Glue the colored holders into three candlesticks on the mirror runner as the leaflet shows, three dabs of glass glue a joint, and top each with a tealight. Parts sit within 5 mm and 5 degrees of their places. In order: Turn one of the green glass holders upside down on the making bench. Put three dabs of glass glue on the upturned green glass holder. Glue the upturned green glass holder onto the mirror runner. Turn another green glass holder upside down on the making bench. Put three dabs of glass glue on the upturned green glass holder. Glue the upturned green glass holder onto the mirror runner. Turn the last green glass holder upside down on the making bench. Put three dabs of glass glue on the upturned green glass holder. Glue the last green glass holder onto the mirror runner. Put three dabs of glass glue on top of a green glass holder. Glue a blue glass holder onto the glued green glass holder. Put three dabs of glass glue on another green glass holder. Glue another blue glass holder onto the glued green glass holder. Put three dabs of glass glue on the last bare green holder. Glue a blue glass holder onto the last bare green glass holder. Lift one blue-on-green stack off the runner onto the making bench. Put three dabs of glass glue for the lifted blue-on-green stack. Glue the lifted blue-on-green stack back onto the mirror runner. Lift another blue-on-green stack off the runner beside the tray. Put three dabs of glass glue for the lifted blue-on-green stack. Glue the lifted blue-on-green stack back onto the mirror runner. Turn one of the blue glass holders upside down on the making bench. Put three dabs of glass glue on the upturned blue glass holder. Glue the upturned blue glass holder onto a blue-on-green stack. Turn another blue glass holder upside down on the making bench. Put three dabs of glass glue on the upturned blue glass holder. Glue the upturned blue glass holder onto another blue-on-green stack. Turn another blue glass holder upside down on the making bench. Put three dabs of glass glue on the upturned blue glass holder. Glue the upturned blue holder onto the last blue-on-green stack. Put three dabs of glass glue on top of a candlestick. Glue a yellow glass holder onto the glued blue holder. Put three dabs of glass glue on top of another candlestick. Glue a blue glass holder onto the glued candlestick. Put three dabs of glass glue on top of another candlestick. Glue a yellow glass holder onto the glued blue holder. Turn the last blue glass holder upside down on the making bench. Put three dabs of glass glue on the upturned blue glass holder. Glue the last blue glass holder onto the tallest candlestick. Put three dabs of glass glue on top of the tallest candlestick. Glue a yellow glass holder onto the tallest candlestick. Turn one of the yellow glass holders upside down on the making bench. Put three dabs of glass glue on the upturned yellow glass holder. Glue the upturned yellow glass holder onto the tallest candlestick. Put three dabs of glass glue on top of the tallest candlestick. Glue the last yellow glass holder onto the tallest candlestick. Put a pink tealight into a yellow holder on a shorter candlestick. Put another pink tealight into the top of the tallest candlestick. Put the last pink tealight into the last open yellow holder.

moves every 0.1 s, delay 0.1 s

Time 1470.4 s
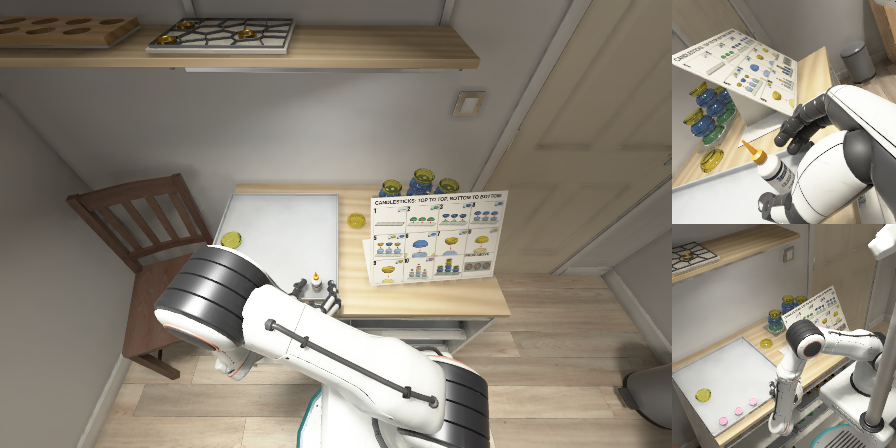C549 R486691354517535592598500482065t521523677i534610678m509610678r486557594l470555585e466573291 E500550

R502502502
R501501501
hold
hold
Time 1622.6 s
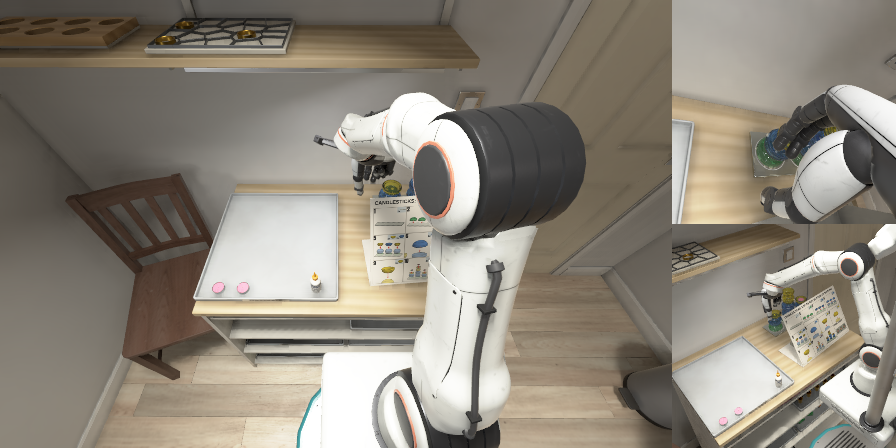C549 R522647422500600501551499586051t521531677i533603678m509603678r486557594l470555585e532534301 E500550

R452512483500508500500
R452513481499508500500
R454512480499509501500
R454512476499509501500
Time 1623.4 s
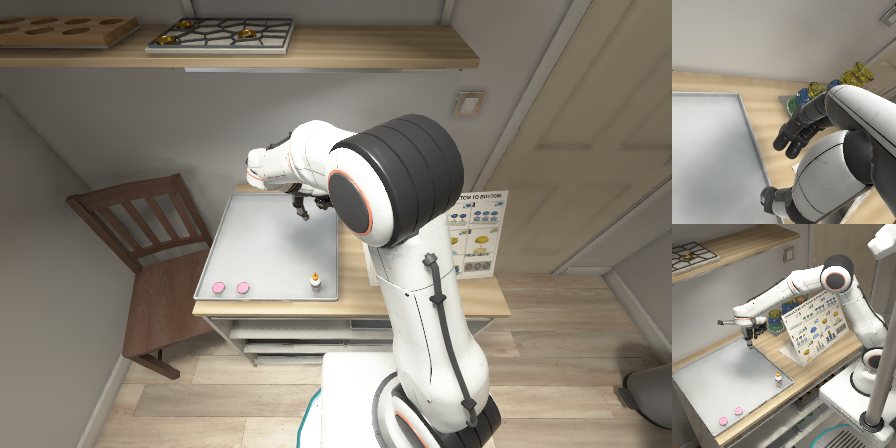C549 R481658403501600502572498569051t521531677i533603678m509603678r486557594l470555585e514539304 E500550

R458513470499508501500
R458513471499508501500
R460512471498507501500
R459511469498507501500
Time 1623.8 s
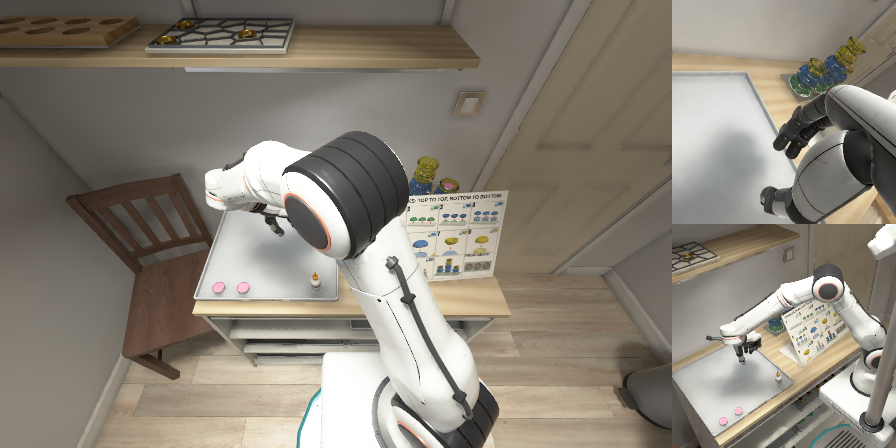C549 R463663390501600502580498560051t521531677i533603678m509603678r486557594l470555585e503544304 E500550

R461511469499507501500
R463512469499507501500
R464513469499507501500
R467513469499506501500
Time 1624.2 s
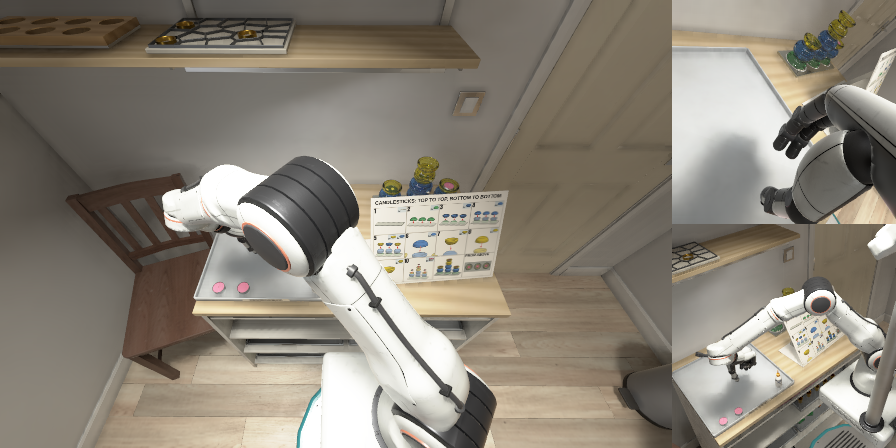C549 R445669377501600502586498550051t521531677i533603678m509603678r486557594l470555585e492550303 E500550

R470513469499506501500
R471512469499506501500
R472513471498505501500
R477514476499504501500
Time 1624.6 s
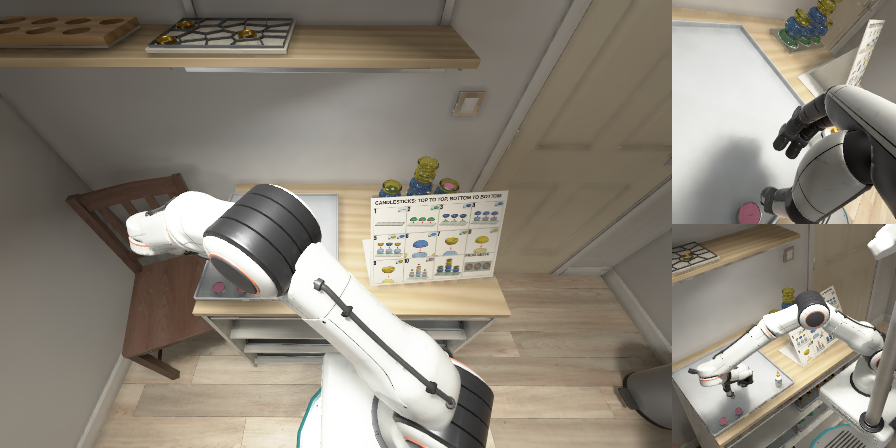C549 R432674363502600502591498542051t521531677i533603678m509603678r486557594l470555585e482558301 E500550

R483516482499503501500
R490519489499502502500
R496520496
R500518499499500501500
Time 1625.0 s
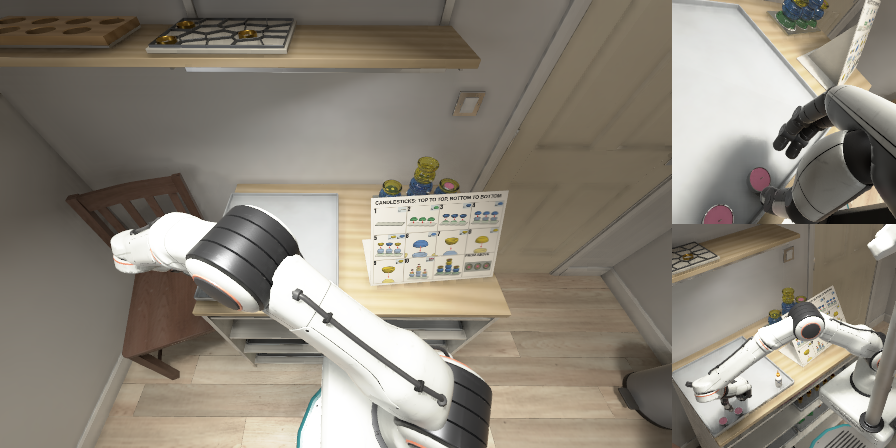C549 R425683356501600501593498538051t521531677i533603678m509603678r486557594l470555585e475564300 E500550

R501515499
R502510500
R501505500
hold
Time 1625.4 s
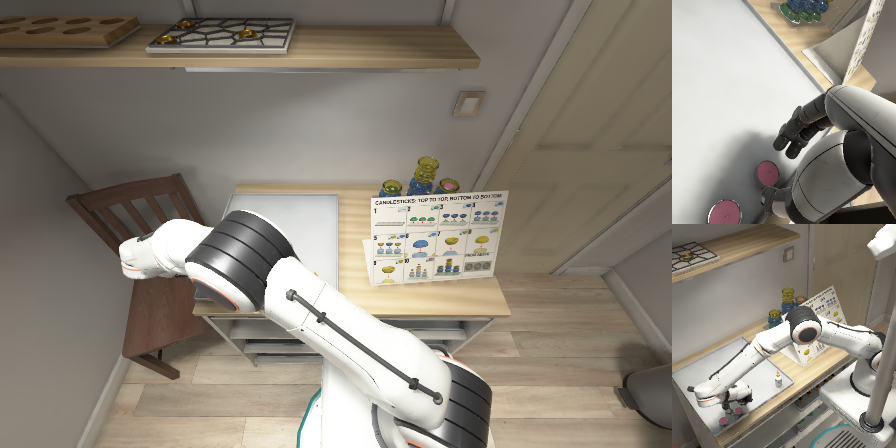C549 R425689356501600501593499538051t521531677i533603678m509603678r486557594l470555585e473568301 E500550

hold
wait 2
R502500500
R503500500
hold
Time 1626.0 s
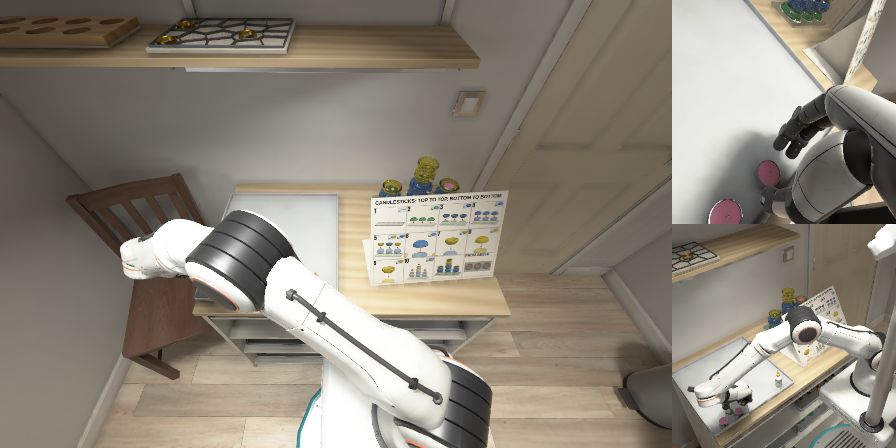C549 R425689356501600501593499538051t521531677i533603678m509603678r486557594l470555585e473568301 E500550

hold
hold
R502501499
R503504499
R503508500500501500500
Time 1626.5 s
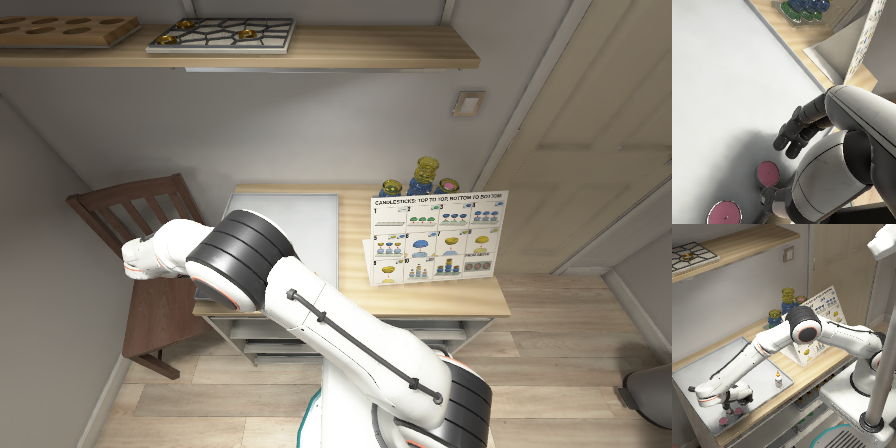C549 R425690356501600501593499538051t521531677i533603678m509603678r486557594l470555585e473568301 E500550

R503509500
R502510499
R501508499
R501507500
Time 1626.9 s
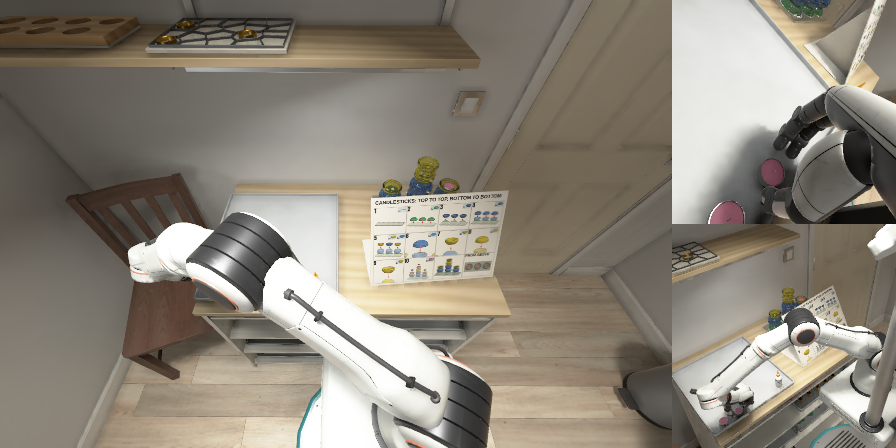C549 R426694356501600500593499537051t521531677i533603678m509603678r486557594l470555585e472570301 E500550

R501505500
R501504500
hold
R501500499
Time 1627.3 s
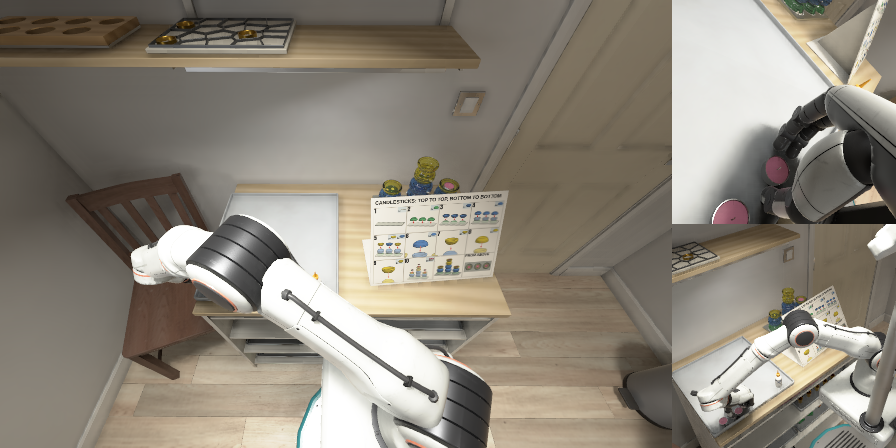C549 R426697356501600500593499537051t521531677i533603678m509603678r486557594l470555585e471571302 E500550

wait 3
Rt500506500i500494500m500495500
hold
Rt500506500i500494500m500495500
Rt500505500i500494500m500495500
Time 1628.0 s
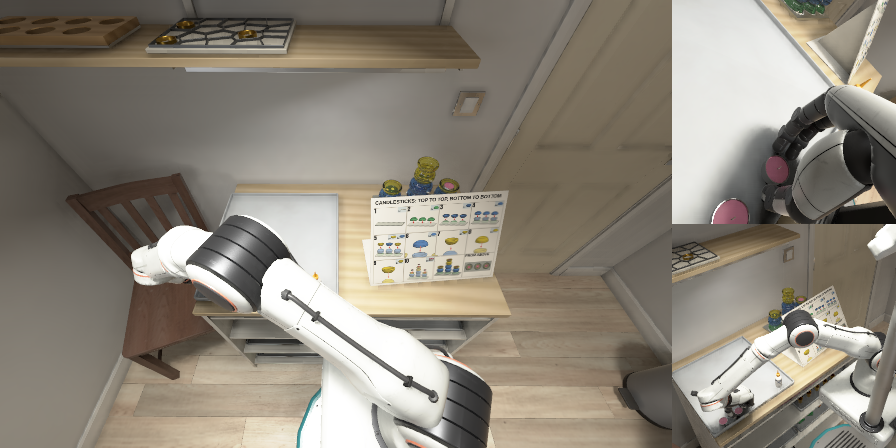C549 R426697356501600500593499537042t522535677i533598678m509599678r486557594l470555585e471571302 E500550

Ri500494500m500495500
Rt500504500i500494500m500495500
Rt500499500i500499500m500495500
Rm500495500
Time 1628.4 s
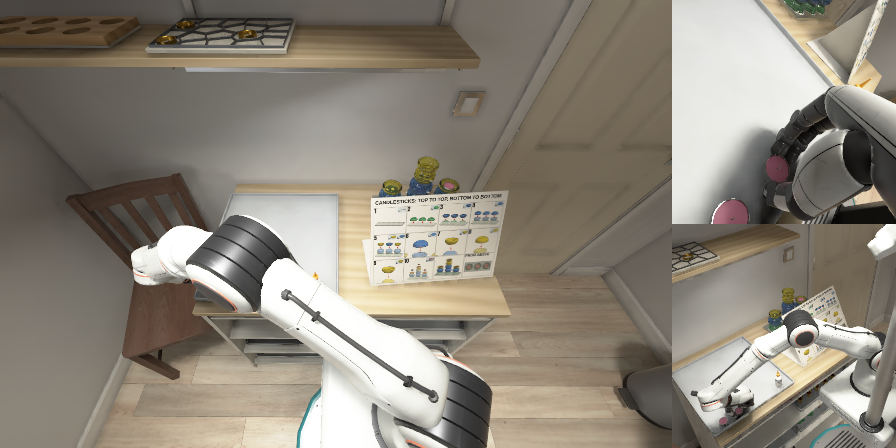C549 R426697356501600501593499537033t521539677i534593679m509593678r486557594l470555585e471571302 E500550

Ri500500499m500495500
Rt500506499i500496499m500500499r500500499l500501499
Rt500508498i500495499r500500496l501501497
Rt500507499i500496500l501501496
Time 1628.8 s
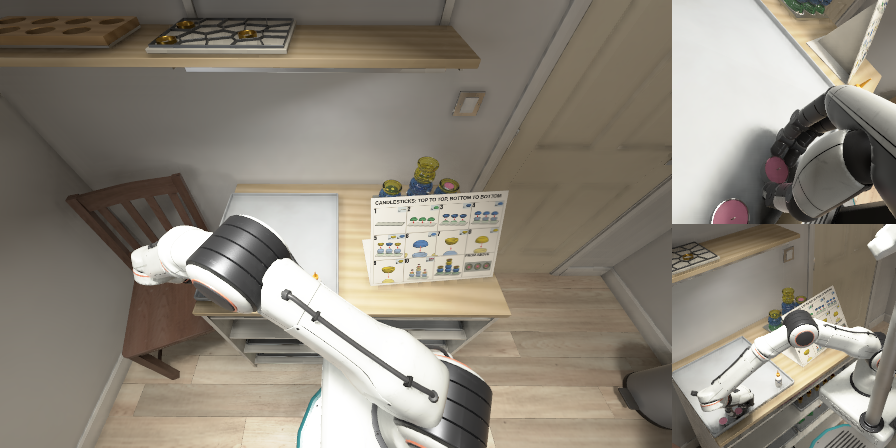C549 R426697356501600501593499537032t522537677i534592678m509589678r486557594l470555585e471571302 E500550

Rr500500496
Ri499496499m500498500r500501496l500501497
Rt501505499l500501497
R501499500
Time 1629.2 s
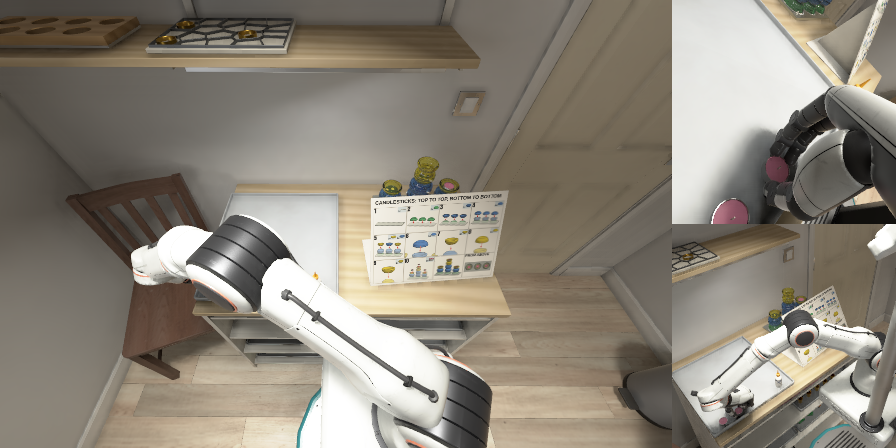C549 R426697356501600501593499537031t521539677i534591679m509591678r486558588l470556580e471571302 E500550

R501498500
R501495499t502506499r500501498l500500499
R501491499
R501488499l500500499
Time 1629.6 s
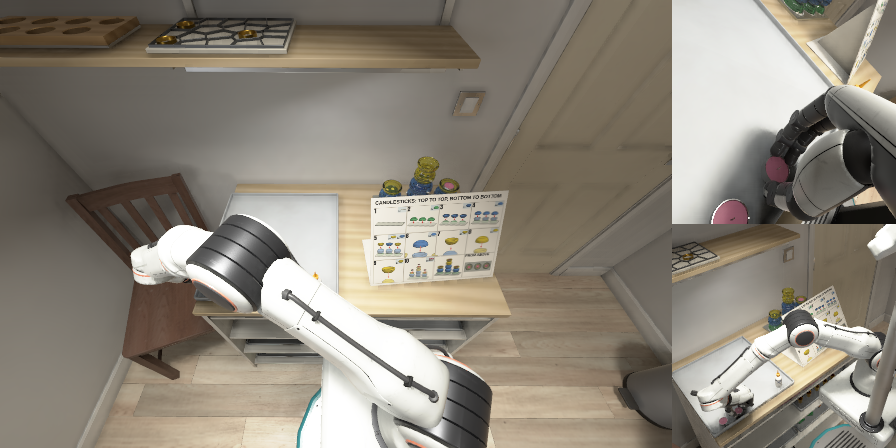C549 R426696356501600500593499537031t521539677i534591678m509590678r486558586l470557578e472571302 E500550

R501485500
R502482501
R504480502500499500500i499495499r499500499l500500499
R509480507500498500500
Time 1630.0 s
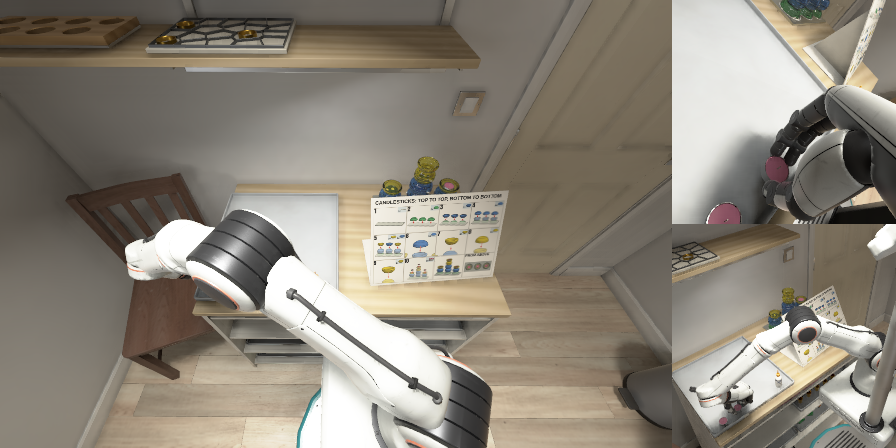C549 R426690356500600501593499537031t522539677i534591678m509590678r486559585l470557577e474567301 E500550

R516477516500497500500t501507499
R523474525500495500500r500501499l501501499
R528473530500493499500
R530473533500493499500r500501499
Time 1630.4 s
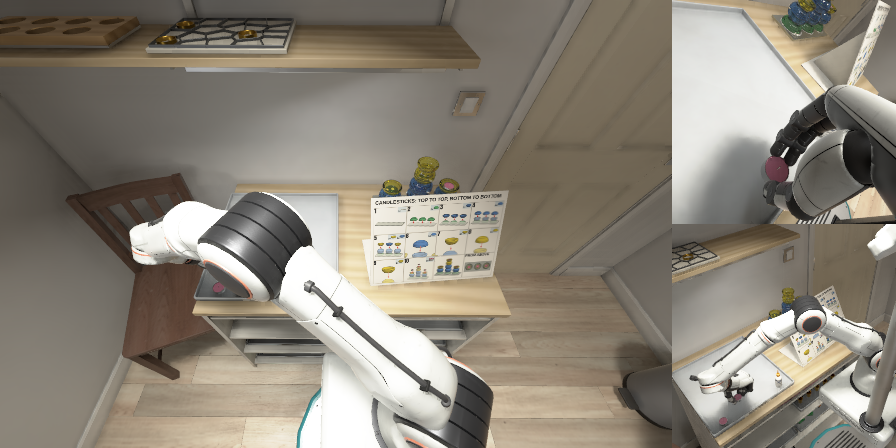C549 R433680363500600500591500542030t522539677i534591679m509590678r485559584l469558576e480560302 E500550

R531473535500493500500
R531475535500493500500
R532476534501493499500
R535477534501492499500
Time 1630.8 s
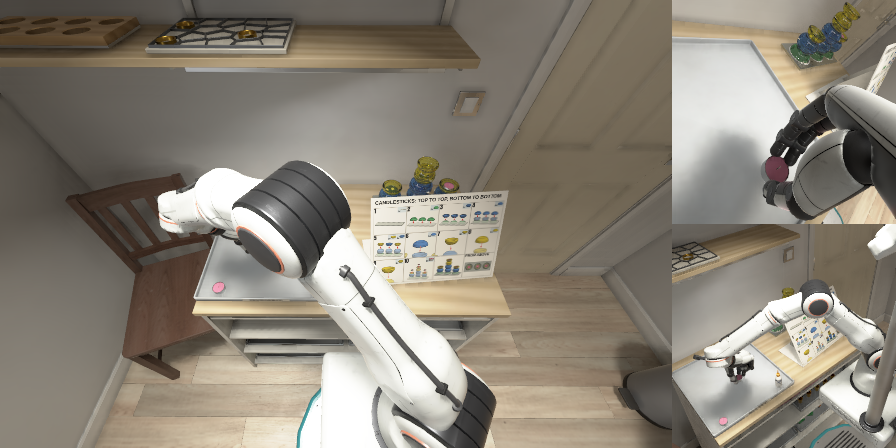C549 R445669378500600499585501552030t522539677i534591679m509590678r486560583l470558576e491552304 E500550

R539480533501492500500
R542484532501492500500
R544485531501492499500
R544486530501493499500
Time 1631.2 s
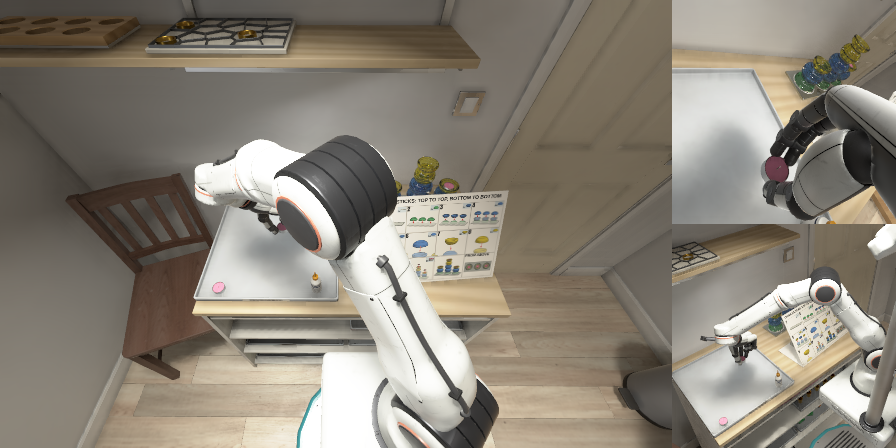C549 R462661393500600499578501562030t522539677i534592679m509590678r486560583l470558576e502545305 E500550

R543488529502493500500
R544488530502492500500
R544486531501492500500
R544486530501492500500
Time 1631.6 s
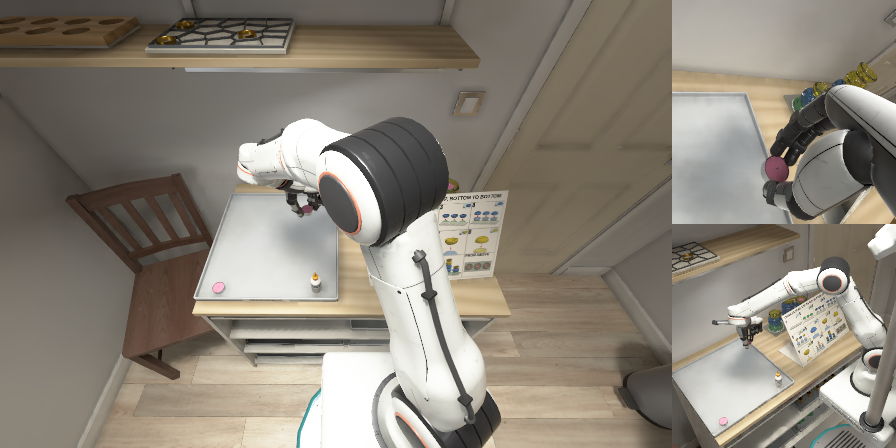C549 R481655407500600500570500571030t522539677i534592679m509590678r486560583l470558576e513541306 E500550

R544487527501492499500
R546488522501492499500
R546489517502493500500
R548489512502493500500
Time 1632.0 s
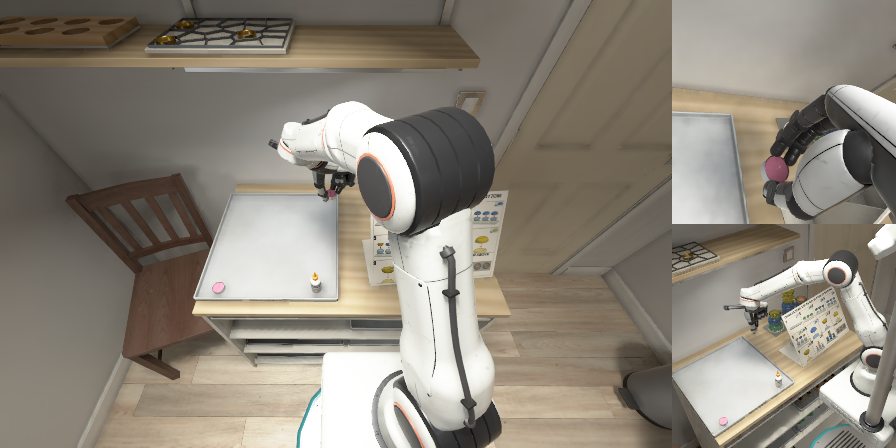C549 R500650419500600499560501580030t522539677i534592679m509590678r486560583l470558576e522538307 E500550

R548490509501493500500
R547490508501493500500
R548490509501492500500
R549489508501492500500
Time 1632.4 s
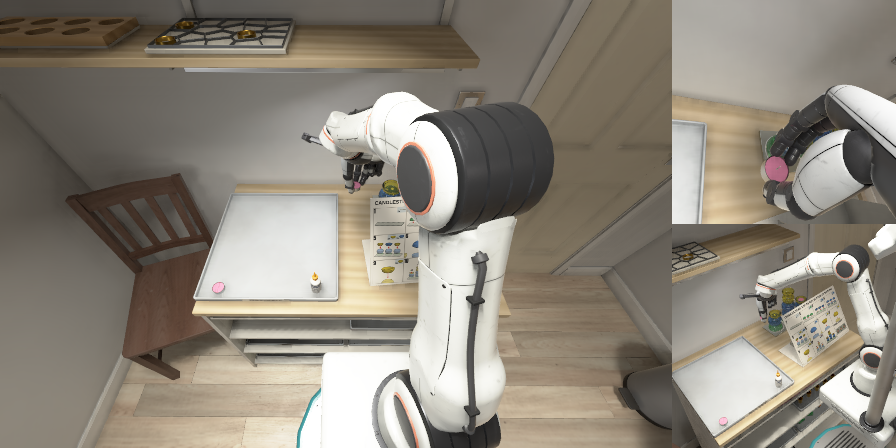C549 R520646424500600500551500586030t522539677i534592679m509590678r486560583l470558576e530535304 E500550

R547489506501493500500
R548489504501492500500
R545491501501491500500
R545492500501491499500
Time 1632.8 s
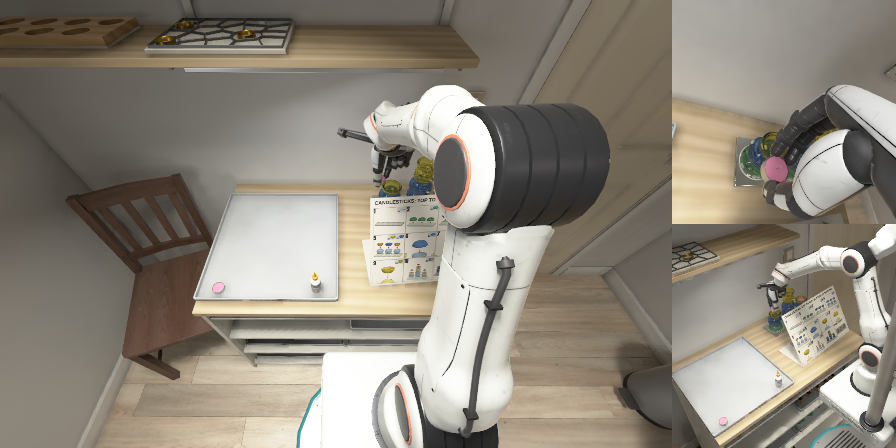C549 R541642427499600500539500592030t522539677i534592679m509590678r486560583l470558576e538534302 E500550

R546492498501491499500
R545492498500491500500
R542493498500490500500
R534495500501489500500
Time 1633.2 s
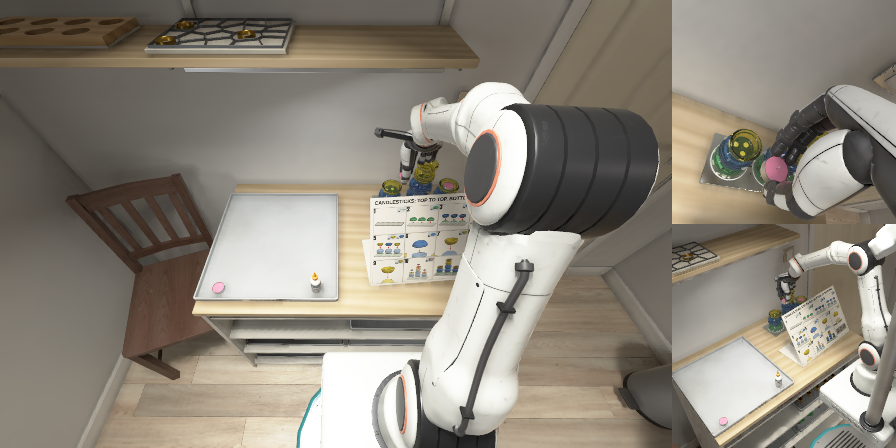C549 R560639427500600500526500597030t522539677i534592679m509590678r486560583l470558576e544533300 E500550

R527496500501488500500
R522496501500488500500
R518497501500488500500
R518498502500487500500
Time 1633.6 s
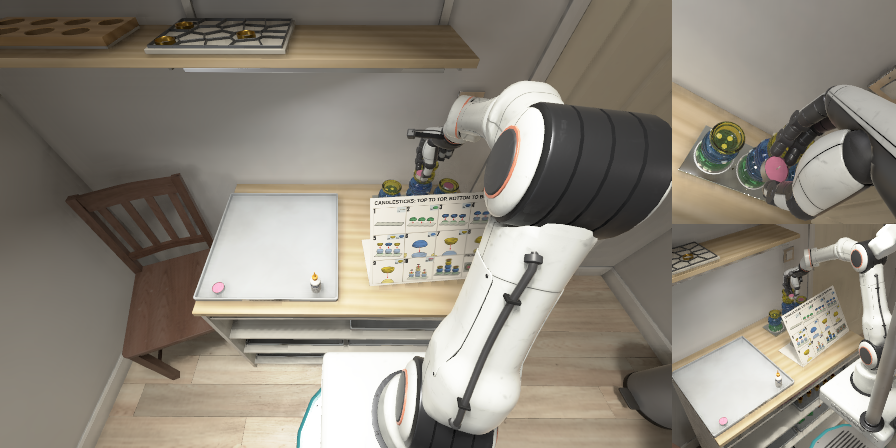C549 R573637428500600500509500600030t522539677i534592679m509590678r486560583l470558576e549535302 E500550

R518499503501487500500
R518499503501487500500
R515499503500487500500
R511499504500488501500
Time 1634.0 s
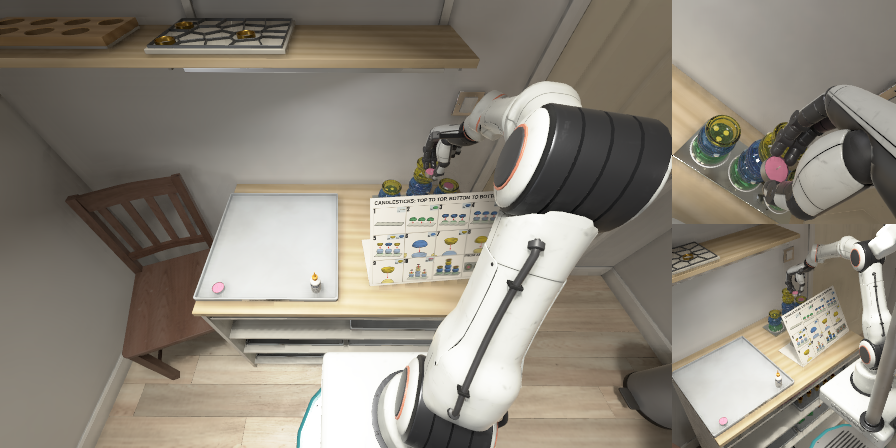C549 R581637430500600501488499599030t522539677i534592679m509590678r486560583l470558576e554537306 E500550

R507499506500489501500
R505498507501490500500
R502499508501490500500
R500500509500490500500
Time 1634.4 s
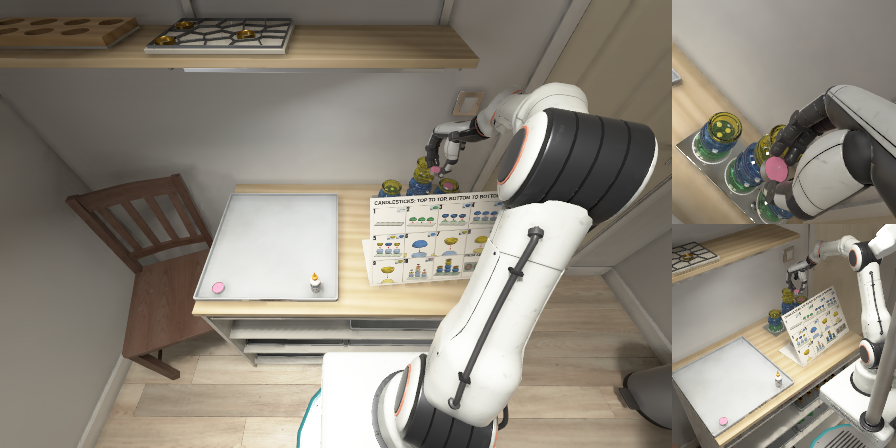C549 R584637433500600501471499596030t522539677i534592679m509590678r486560583l470558576e559541312 E500550

R500499509500490500500
R501499509500491501500
R501499509500491501500
R501499509500490500500
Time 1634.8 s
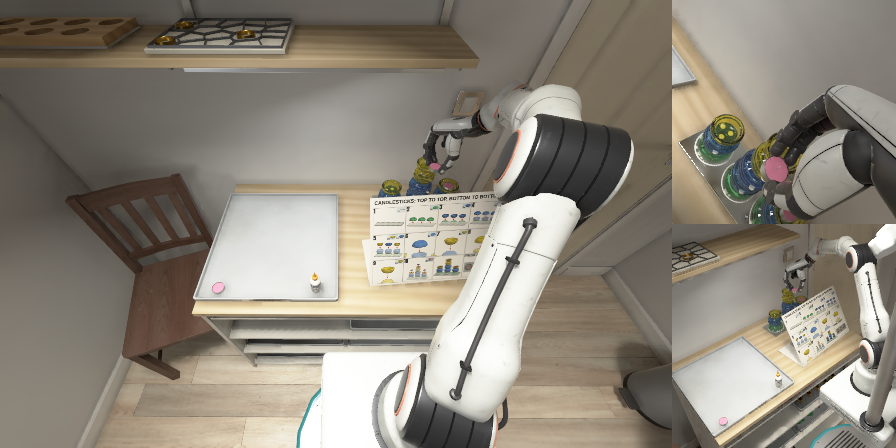C549 R584637437500600500457500590030t522539677i534592679m509590678r486560583l470558576e562546318 E500550

R501499509500491500500
R500499510500492500500
R498500512501492501500
R497500513501494501500
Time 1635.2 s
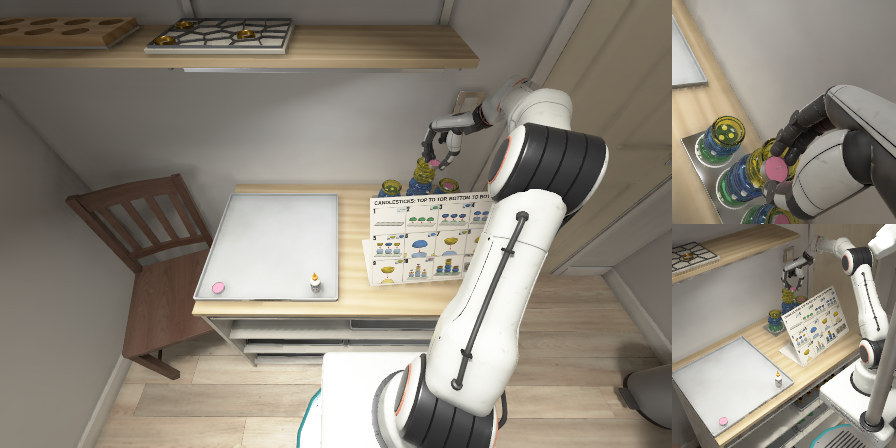C549 R585637442500600500444500583030t522539677i534592679m509590678r486560583l470558576e565553324 E500550

R497500514500495500500
R497501513500496500500
R497503511500497500500
R498502507501498500500
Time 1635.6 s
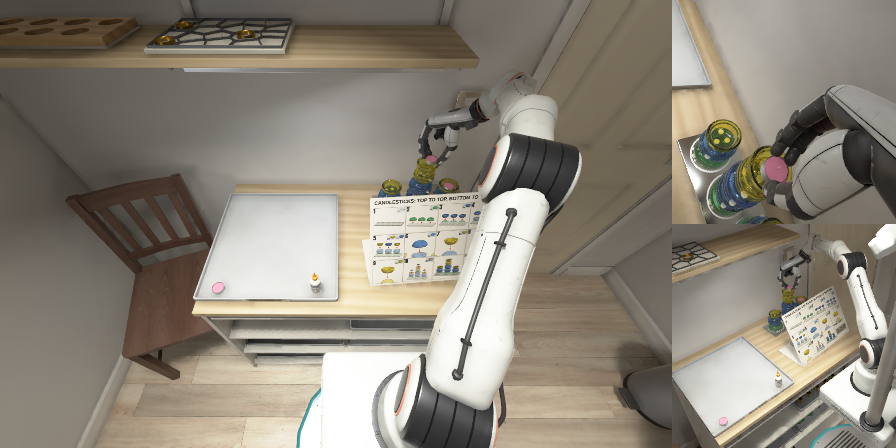C549 R584638448499600500437500578030t522539677i534592679m509590678r486560583l470558576e567561331 E500550

R499501503
R500500500
hold
R500500499
